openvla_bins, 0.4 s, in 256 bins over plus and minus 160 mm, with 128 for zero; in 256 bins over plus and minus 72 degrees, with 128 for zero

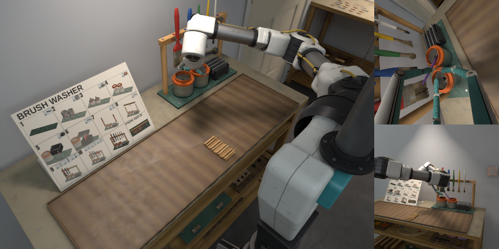R 30 -247 1197, 2 3 100, -25 97 -2, 28, tips 0 -20 200, 17 10 199, -18 10 200. Base. Camera 851, 2 -70 -72

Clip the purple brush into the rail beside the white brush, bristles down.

124 125 139 144 128 126 41 128 128 128 128 128 128 128 128 128 128 128 128
